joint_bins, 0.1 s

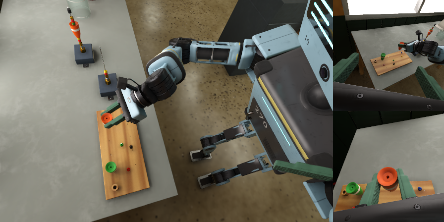R joints 98 31 -58 102 -147 76 49, 681 -134 160, 82 14 -56, 17 -99 0, 32. L joints 123 51 -32 130 -94 90 44, 423 177 415, 74 -50 -44, -56 -83 -1, 110. Torso joints 380. Base. Camera 633 117 680, -25 -42 -87, -96 25 15

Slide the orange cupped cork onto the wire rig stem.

131 135 133 133 132 135 128 0 128 128 128 128 128 128 128 255 128 128 128 128
